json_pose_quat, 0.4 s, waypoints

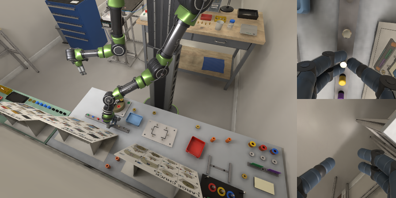R 276 -579 962, -1 0 -100, 64 77 0, 34, tips 0 -26 146, 12 25 147, -12 25 146. L 532 -71 894, 0 0 -100, 99 14 0, 0, tips 0 9 145, 12 -8 146, -12 -9 147. Base. Camera 762 405 1808, -48 -32 -81, -50 86 -4
{"right": {"position": [0.276, -0.579, 0.962], "rotation": [0.004, -0.340, -0.941, -0.001], "gripper": 0.034, "thumb": [0.000, -0.026, 0.146], "index": [0.012, 0.025, 0.147], "middle": [-0.012, 0.025, 0.146]}, "left": {"position": [0.532, -0.071, 0.894], "rotation": [0.001, 0.656, 0.755, -0.003], "gripper": 0.000, "thumb": [0.000, 0.009, 0.145], "index": [0.012, -0.008, 0.146], "middle": [-0.012, -0.009, 0.147]}, "base": [0.000, 0.000, 0.000]}

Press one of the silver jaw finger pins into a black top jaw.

{"right": {"position": [0.277, -0.578, 0.962], "thumb": [0.000, -0.027, 0.146], "index": [0.012, 0.025, 0.146], "middle": [-0.012, 0.024, 0.146]}, "left": {"position": [0.533, -0.070, 0.904], "gripper": 0.001, "thumb": [0.000, 0.004, 0.143], "index": [0.012, -0.005, 0.145], "middle": [-0.012, -0.004, 0.145]}, "base": [0.000, -0.001, 0.000]}
